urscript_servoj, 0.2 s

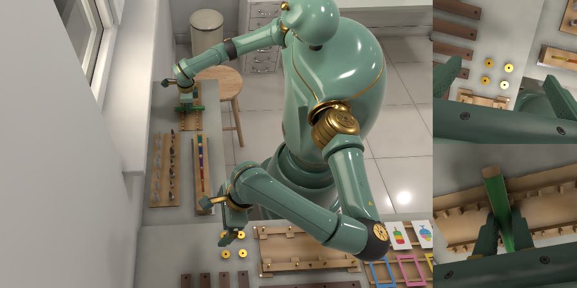R joints 62 26 -50 97 106 -139 -74, 530 -154 763, 0 0 -100, -2 -100 0, 18. L joints 121 91 -86 120 -126 113 -8, 445 443 982, 31 0 -95, 1 -100 0, 110. Torso joints 202. Base. Camera 483 788 1809, -4 -58 -81, -100 7 0
servoj([1.0882, 0.4521, -0.8798, 1.6956, 1.8524, -2.4253, -1.2934]) # right
rq_move(212) # right
servoj([2.1096, 1.5954, -1.4944, 2.0927, -2.1936, 1.9701, -0.1425]) # left
rq_move(0) # left
set_torso([0.202])
set_base([0.000, 0.000, 0.0000])

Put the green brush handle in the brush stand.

servoj([1.1058, 0.4573, -0.8887, 1.6995, 1.8758, -2.4319, -1.2778]) # right
rq_move(254) # right
set_base([0.000, 0.000, -0.0001])
